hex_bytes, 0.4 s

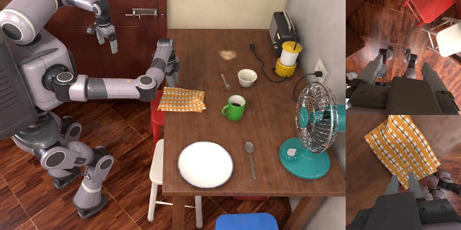R 3 1076 1177, 17 98 -10, -49 0 -87, 26. L -318 961 1317, 0 100 0, 70 0 -71, 94. Camera 1166, 0 75 67, 100 0 0

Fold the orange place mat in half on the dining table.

7479ED7DAA508F3CB5ACA800801800800800800000
